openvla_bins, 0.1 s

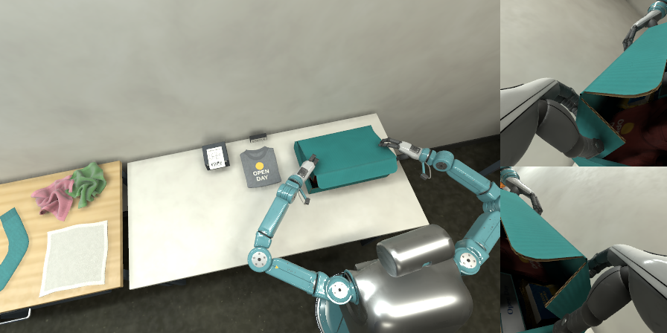R 635 -72 1335, -50 3 87, -68 -63 -37, 88, tips 18 -8 124, 21 95 126, 4 95 126. L 282 1 1320, 39 -15 91, -41 86 31, 52, tips 15 -13 124, 21 -81 125, 4 -80 125. Base. Camera 1344, -5 -42 -90

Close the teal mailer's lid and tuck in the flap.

129 127 126 125 134 125 221 128 129 128 128 128 128 128 128 128 128 128 127 120 125 131 130 128 128 128 128 128 128 128 128 128 128 128 128
